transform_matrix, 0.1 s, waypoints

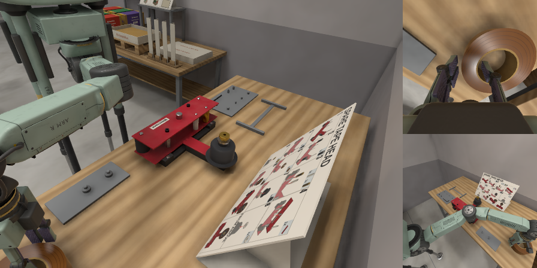R 775 -348 47, 0 0 -100, 82 -57 -1, 50. Base. Camera 1139 -275 522, -56 56 -61, 68 73 5
matrix: 0.571 0.821 -0.003 0.775 0.821 -0.571 0.004 -0.348 0.002 -0.005 -1.000 0.047; gripper: 0.050
base: 0.000 0.000 0.000

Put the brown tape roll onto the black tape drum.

matrix: 0.571 0.821 0.004 0.775 0.821 -0.571 0.001 -0.349 0.003 0.003 -1.000 0.046
